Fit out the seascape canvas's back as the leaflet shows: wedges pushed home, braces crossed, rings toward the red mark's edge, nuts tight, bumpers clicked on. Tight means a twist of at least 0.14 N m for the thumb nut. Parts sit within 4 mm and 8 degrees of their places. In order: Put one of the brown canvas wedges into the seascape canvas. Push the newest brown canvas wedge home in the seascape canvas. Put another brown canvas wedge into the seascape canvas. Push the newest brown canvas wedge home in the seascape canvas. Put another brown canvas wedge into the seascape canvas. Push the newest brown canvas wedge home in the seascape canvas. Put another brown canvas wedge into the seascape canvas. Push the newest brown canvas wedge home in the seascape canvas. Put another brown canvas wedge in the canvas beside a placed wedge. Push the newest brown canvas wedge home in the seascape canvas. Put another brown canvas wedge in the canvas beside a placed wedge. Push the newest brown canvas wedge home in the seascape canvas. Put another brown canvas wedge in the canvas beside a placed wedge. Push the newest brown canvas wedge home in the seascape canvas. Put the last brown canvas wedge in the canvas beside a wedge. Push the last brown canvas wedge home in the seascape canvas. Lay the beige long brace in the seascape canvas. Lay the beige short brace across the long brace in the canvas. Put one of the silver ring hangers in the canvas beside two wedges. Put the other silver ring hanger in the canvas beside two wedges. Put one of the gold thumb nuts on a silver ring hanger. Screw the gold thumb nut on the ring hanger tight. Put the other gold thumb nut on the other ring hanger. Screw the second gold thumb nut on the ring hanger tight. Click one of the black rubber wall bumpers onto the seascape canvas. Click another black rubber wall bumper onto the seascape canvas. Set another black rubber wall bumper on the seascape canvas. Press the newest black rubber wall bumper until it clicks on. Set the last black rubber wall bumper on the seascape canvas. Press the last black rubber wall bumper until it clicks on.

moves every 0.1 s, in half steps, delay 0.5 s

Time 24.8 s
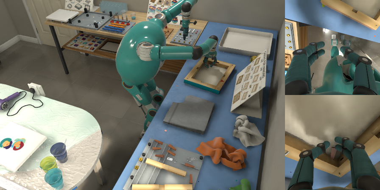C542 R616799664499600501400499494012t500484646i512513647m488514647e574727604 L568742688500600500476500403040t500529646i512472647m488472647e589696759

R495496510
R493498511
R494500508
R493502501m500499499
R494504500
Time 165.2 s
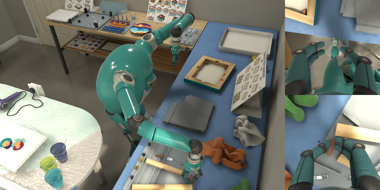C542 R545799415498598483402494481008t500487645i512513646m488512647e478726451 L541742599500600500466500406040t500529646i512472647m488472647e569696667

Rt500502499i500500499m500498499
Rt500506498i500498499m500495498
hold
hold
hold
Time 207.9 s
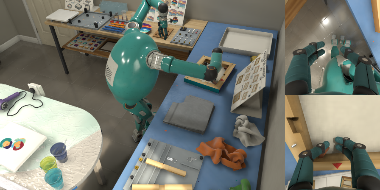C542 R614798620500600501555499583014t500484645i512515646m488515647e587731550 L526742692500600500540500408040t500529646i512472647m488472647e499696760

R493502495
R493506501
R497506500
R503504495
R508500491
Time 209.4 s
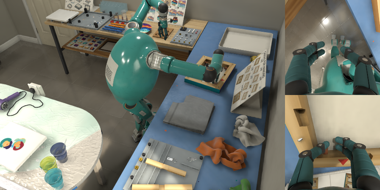C542 R615797614500600501555499583014t500484645i512515646m488515647e585729546 L526742692500600500540500408040t500529646i512472647m488472647e499696760

hold
R502500499
R503500497
hold
R503502497
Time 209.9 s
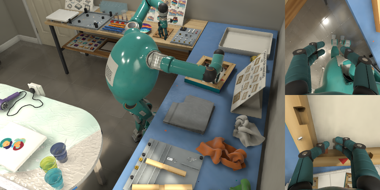C542 R616797614500600501555499583014t500484645i512515646m488515647e585729546 L526742692500600500540500408040t500529646i512472647m488472647e499696760

hold
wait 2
R501498502t500495499i500505500m500505499
R501494504t500494499
R500482506t500493499m500504500
R497468508500502500500t500497500
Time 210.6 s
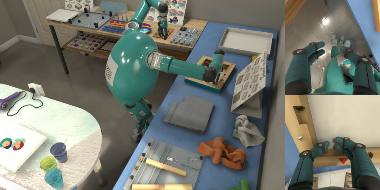C542 R616797614500600501555499583014t500484646i512515646m488515647e585729546 L526742692500600500540500408040t500529646i512472647m488472647e499696760

R500450506500506500500t500500501i500501500
R506436500500512500500
R514430488500524500500
R520430477501534502500t500501500
R523438472500538503500
R523448472498536501500
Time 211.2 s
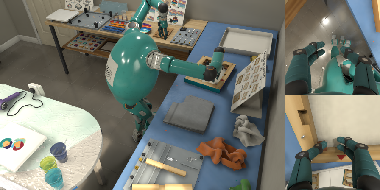C542 R616792615500600501556499583025t500477645i512519646m488520647e585728546 L526742692500600500540500408040t500529646i512472647m488472647e499696760

R519464479499528498500
R512478487500518500500
R505490493500510500500
hold
R500500500
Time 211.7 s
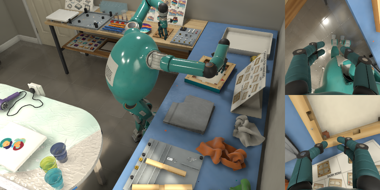C542 R621774610500600501577500564024t500479646i512520646m488520647e584721545 L526742692500600500540500408040t500529646i512472647m488472647e499696760

hold
B500500499
B499498495
B498496487
B497493476
B496489466
B494486458
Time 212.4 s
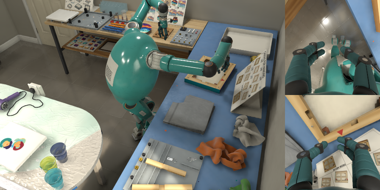C542 R623770607500600501584499554024t500479646i512520646m488520647e584718544 L526742692500600500540500408040t500529646i512472647m488472647e499696760

B493484450
B492481443
R500500500 B491479436
B490478431
B489477427
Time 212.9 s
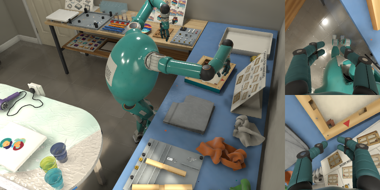C542 R621769594500600500588499548024t500479646i512520646m488520647e577718533 L530742685500600500534500406040t500529646i512472647m488472647e508696755

B489476423
B488476421
B488475421
B489475423
B489476424
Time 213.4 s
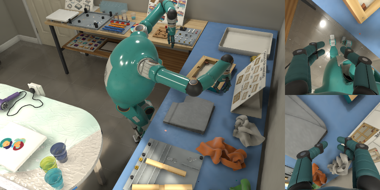C542 R609770549501600501596499527024t500479646i512520646m488520647e552719500 L541742659500600500512500401040t500529646i512472647m488472647e535696732

B489477426
B490478431
B491480437
B492482444
B493484450
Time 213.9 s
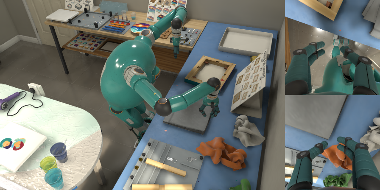C542 R577770498501600500600499497024t500479646i512520646m488520647e508719468 L544742622500600500482500402040t500529646i512472647m488472647e561696694

B494487459
B496490468
B497493477
B498496486
hold
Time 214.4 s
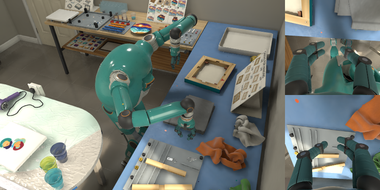C542 R538770463501600500596499472024t500479646i512520646m488520647e464719451 L539742591500600500457500410040t500529646i512472647m488472647e573696657

hold
hold
hold
hold
hold
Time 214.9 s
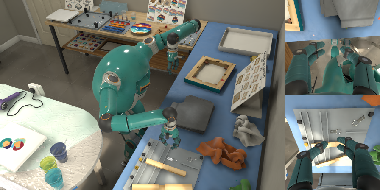C542 R518770451501600500592499461024t500479646i512520646m488520647e444719448 L534742579500600500447500415040t500529646i512472647m488472647e575696640

hold
R496500493500510500500t500499500i500502500m500502500
R492502481500520500500t500491500i500509500m500509500
R486504465500536500500
R478506450500552500500
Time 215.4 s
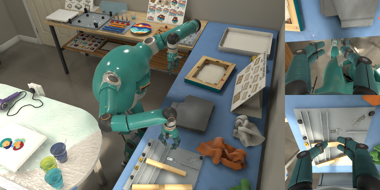C542 R518770451501600500592499461024t500479646i512520646m488520647e444719448 L534742579500600500447500415040t500529646i512472647m488472647e575696640

R474508438500566500500
R470508431500576500500
R469508427500580500500
R469510427500576500500
R469516429498568501500
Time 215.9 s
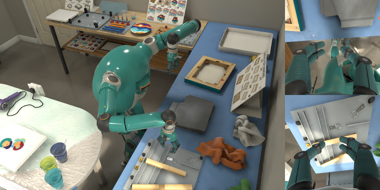C542 R516770445501600500582499442039t500471646i512527647m488527647e442718448 L534742579500600500447500415040t500529646i512472647m488472647e575696640

R471524435498556501500
R475534440500538500500
R477542446500522500500
R481544453498510501500
R486540462
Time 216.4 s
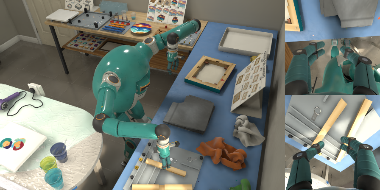C542 R508773426501600501524500403042t500470646i512529647m488529647e437718448 L534742579500600500447500415040t500529646i512472647m488472647e575696640

R489530475
R491520484
R496508493
hold
hold
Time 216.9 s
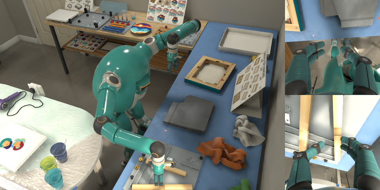C542 R502783410500600501498501400042t500470646i512529647m488529647e437722448 L534742579500600500447500415040t500529646i512472647m488472647e575696640

hold
R497514497499500498500
R495528497499502498500
R493538498
R496542498
R496536498
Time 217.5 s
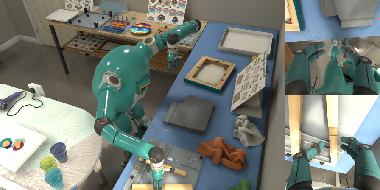C542 R501787407500600500498500400042t500470646i512529647m488529647e438724448 L534742579500600500447500415040t500529646i512472647m488472647e575696640

R499524498
R500514500
R501508502
R500504500
hold
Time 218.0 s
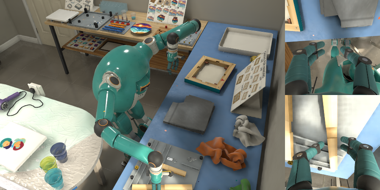C542 R499795407500600500497500400042t500470646i512529647m488529647e437727447 L534742579500600500447500415040t500529646i512472647m488472647e575696640

hold
hold
Rt500505500i500495500m500495500
hold
Rt500506500i500495500m500495500
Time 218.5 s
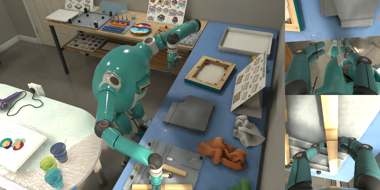C542 R499798407501600500497500400042t500470646i512529647m488529647e437729447 L534742579500600500447500415040t500529646i512472647m488472647e575696640

Rt500506500i500495500m500495500
Rt500506500i500495500m500495500
Rt500506500i500495500m500495500
Rt500501500i500495500m500495500
Rt500507497i500495498m500495498
Rt500515494i500490496m500490496
Rt500521491i500486495m500486495
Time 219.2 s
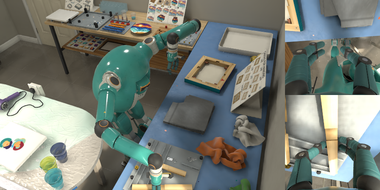C542 R499798407501600500497500400030t500476646i512523646m488523647e437729447 L534742579500600500447500415040t500529646i512472647m488472647e575696640

Rm500486495
Ri500486495m500485495
hold
hold
R500496500
R501488502
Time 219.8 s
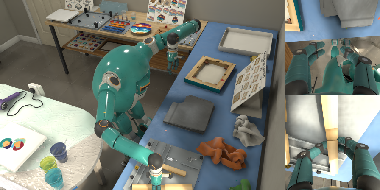C542 R499798407501600500497500400023t500480645i512520646m488520646e437729447 L534742579500600500447500415040t500529646i512472647m488472647e575696640

R503472503e496482501
R505460506e496478501
R513452518e498474501
R524450535500498500500e503478500
R541458554497496500500
R553472571497496500500
R559478578498496501500
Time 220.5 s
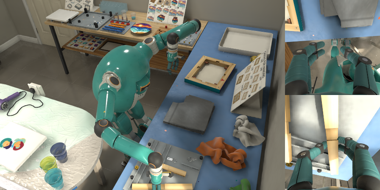C542 R500795407501600500497500400022t500480645i512520646m488520646e437727447 L534742579500600500447500415040t500529646i512472647m488472647e575696640

R562482581498494501500
R563484583497494500500
R564484585497494500500
R563484586498494501500
R563484586500494500500
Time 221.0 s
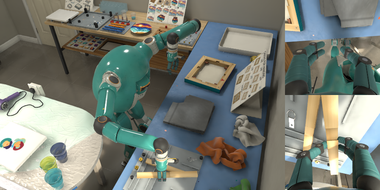C542 R508784419501600498499498400022t500480645i512520646m488520646e438722448 L534742579500600500447500415040t500529646i512472647m488472647e575696640

R563484583499494498500
R563484583497494500500
R561484584497494500500
R561484584497496500500e572494526
R561484584497496500500e573492530
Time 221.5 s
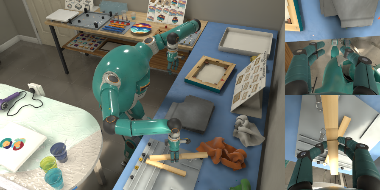C542 R525779442500600496505496400022t500480645i512520646m488520646e450723449 L534742579500600500447500415040t500529646i512472647m488472647e575696640

R561484584497494500500e575494536
R561486584497494500500
R562484581499494498500
R555486574499494498500
R546488563
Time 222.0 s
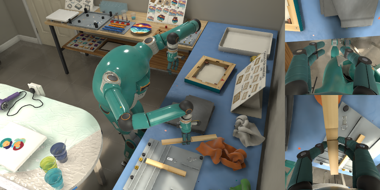C542 R542775466501600493510493401022t500480645i512520646m488520646e469724454 L534742579500600500447500415040t500529646i512472647m488472647e575696640

R533492545499498498500
R521494527499498498500
R509496513
hold
hold
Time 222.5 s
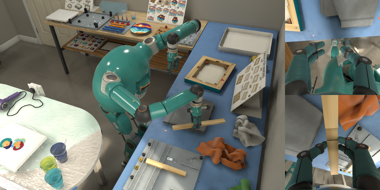C542 R558771488502600491515491402022t500480645i512520646m488520646e489722465 L534742579500600500447500415040t500529646i512472647m488472647e575696640

hold
B500501503
B501505512
B501511525
R503500503498500501500 B501517537
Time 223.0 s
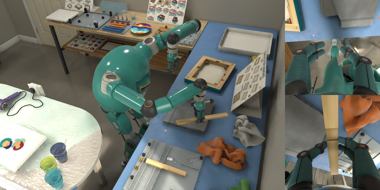C542 R563769496502600490516490402022t500480645i512520646m488520646e495721471 L534742579500600500447500415040t500529646i512472647m488472647e575696640

B502522548
B502526557
B502530565
B502532571
B501533573
B501533574
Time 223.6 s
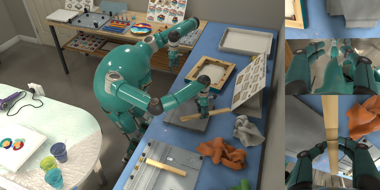C542 R572770506503600491523490403022t500480645i512520646m488520646e505721477 L537742588500600500453500412040t500529646i512472647m488472647e574696652

B502532572
B502531569
B501528562
B501524555
B502520544
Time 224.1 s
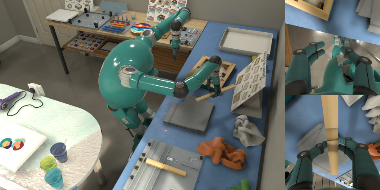C542 R598770554505600491547490412022t500480645i512520646m488520646e541721509 L543742623500600500477500403040t500529646i512472647m488472647e563696694

B502515533
B501509520
B500503508
hold
hold
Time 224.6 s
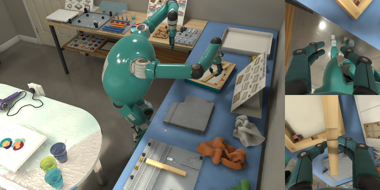C542 R610770605507599492567490427022t500480645i512520646m488520646e566721547 L540742659500600500502500400040t500529646i512472647m488472647e541696732

hold
hold
hold
hold
hold
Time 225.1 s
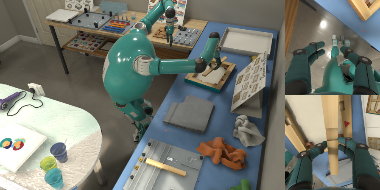C542 R611769619508599493572490432022t500480645i512520646m488520646e571721558 L537742668500600500509500400040t500529646i512472647m488472647e534696741

R501504510499496498500t500518493i500485494
R500508521496490495500
R499516535493484495500
R498526544492480494500
R499538548494482492500
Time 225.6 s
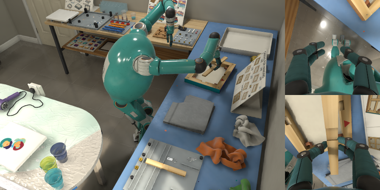C542 R611769619508599493572490432022t500480645i512520646m488520646e571721558 L537742668500600500509500400040t500529646i512472647m488472647e534696741

R501544547496486493500
R500546537
R501542526499498498500
R500532516
R498520510
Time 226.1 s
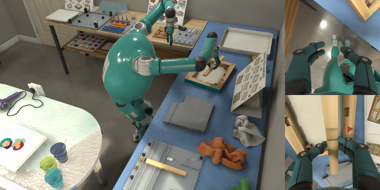C542 R611773626512599490579484441022t500480645i512520646m488520646e572722565 L537742668500600500509500400040t500529646i512472647m488472647e534696741

R501508504
R501502502
hold
hold
R498512501
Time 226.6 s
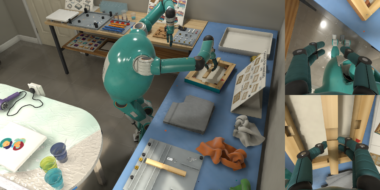C542 R611785635516598489582481446022t500480645i512520646m488520646e572728573 L537742668500600500509500400040t500529646i512472647m488472647e534696741

R498524501502500499500
R500528503
R500526503
R500518506
R501510507502500499500
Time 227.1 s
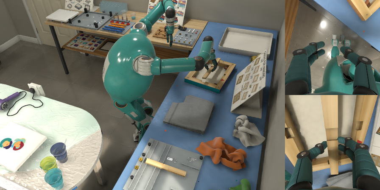C542 R611786636516598489582481446022t500480645i512520646m488520646e572728574 L537742668500600500509500400040t500529646i512472647m488472647e534696741

R500506506
R498506504504500499500
R498504504507500502500
R498502504506498508500
R500504503511498517500
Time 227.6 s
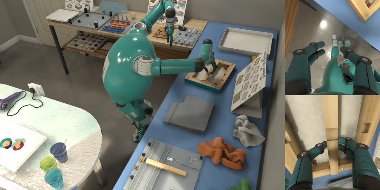C542 R611792637516598490582481446022t500480645i512520646m488520646e572732574 L537742668500600500509500400040t500529646i512472647m488472647e534696741

R501508502515500521500
R500510500513500518500
R500510500506500510500
R500508500504500505500
R498506501
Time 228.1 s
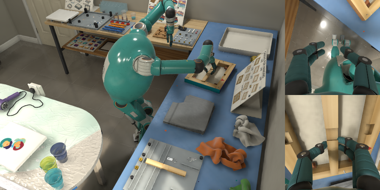C542 R611794638513599494583486446022t500481645i512520646m488520646e572733573 L537742668500600500509500400040t500529646i512472647m488472647e534696741

hold
R498502501
hold
hold
Rt500509497i500492497m500492497
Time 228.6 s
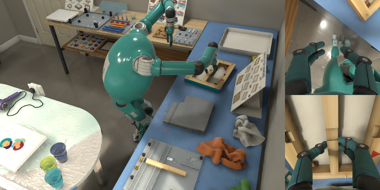C542 R611796637501600502583500445022t500481645i512520646m488520646e572736572 L537742668500600500509500400040t500529646i512472647m488472647e534696741

Rt500499500i500499500m500499500
Rt500498500i500501500m500501500
Rt500497500i500502500m500502500
Rt500497500i500503500m500503500
Rt500493500i500507500m500507500
Rt500493500i500508500m500507500
Ri500505500m500505500
Ri500501500m500502500
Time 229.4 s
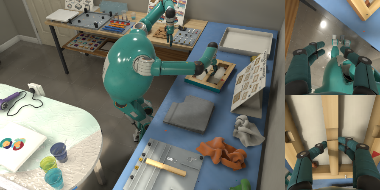C542 R611796637502600502583500445025t500479645i512521646m488522647e572736572 L537742668500600500509500400040t500529646i512472647m488472647e534696741

hold
hold
hold
R500496500
R500492500
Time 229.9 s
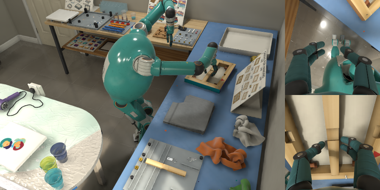C542 R611796638502600502583500445041t500471645i512529646m488529647e572736572 L537742668500600500509500400040t500529646i512472647m488472647e534696741

R502480499
R500466497498502501500
R500454487498514501500
R498450470500528500500
R498456452502544499500
R499468435500562500500
R499480422500574500500
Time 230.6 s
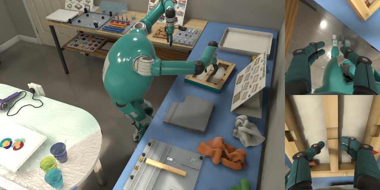C542 R611793637502600502583500445042t500470645i512529646m488529647e572735572 L537742668500600500509500400040t500529646i512472647m488472647e534696741

R498484418500580500500
R498488415500582500500
R498488415499580498500
R498486415499582498500
R500486416500582500500
